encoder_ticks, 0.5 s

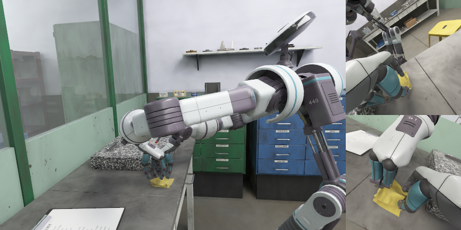R joints 86 -12 -89 87 43 -66 59, 459 487 862, -21 9 -97, 68 73 -8, 16, tips 22 33 153, 22 86 154, 9 54 86. L joints 48 87 -42 103 114 -96 -123, 418 553 897, -3 3 -100, 72 70 0, 22, tips 21 -28 153, 22 -88 155, 9 -54 92. Torso joints 473. Camera -533 1104 1401, 80 -56 -19, -58 -81 -4
3027,1908,1031,3033,2537,1301,2715,16,22,33,153,22,86,154,9,54,86,2598,3040,1572,3216,3343,956,651,22,21,-28,153,22,-88,155,9,-54,92,473

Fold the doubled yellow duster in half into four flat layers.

3018,1920,1020,3056,2482,1320,2736,17,22,32,153,22,87,154,9,54,88,2598,3039,1572,3215,3343,956,650,23,22,-27,153,22,-87,155,9,-54,92,473
